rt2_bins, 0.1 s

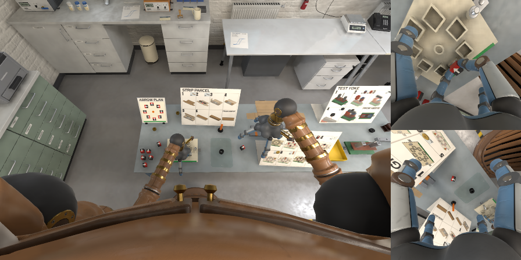R 461 -365 296, 0 0 -100, 0 100 0, 195, tips 0 -110 179, 109 0 179, 0 109 179, -109 0 179. L 428 95 41, 0 0 -100, 1 -100 0, 19, tips 0 20 178, 116 0 176, 0 -18 178, -121 0 175. Base. Head 0 63. Camera 97 -3 1105, 45 0 -89, 0 -100 0

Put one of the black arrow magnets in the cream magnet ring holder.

0 128 128 128 128 128 128 0 128 128 128 128 128 128 128 128 128 128 128 128 128 128 128 128 128 128 229 128 129 129 128 128 128 128 126 129 128 128 128 128 128 128 128 128
